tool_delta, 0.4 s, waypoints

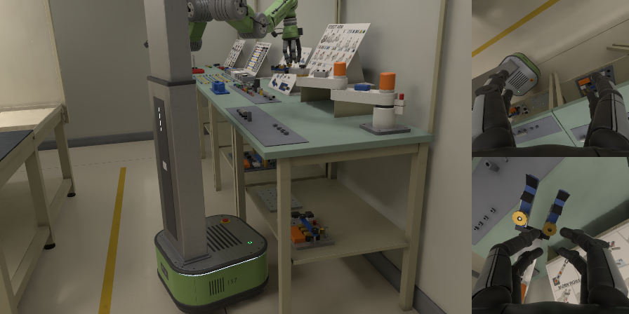R 250 165 1909, 8 100 -4, 40 1 91, 31, tips 18 -24 146, 18 23 147, -18 21 146, -18 -21 146. L -391 204 2210, 0 100 0, 27 0 96, 126, tips 18 74 147, 18 -74 147, -18 -74 147, -18 74 147. Base. Camera 1196, -1 30 95, 100 4 0

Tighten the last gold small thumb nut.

R507514498490500392501t500499500i500501500m500502501r500498501 L500500500500500500500 B500500500
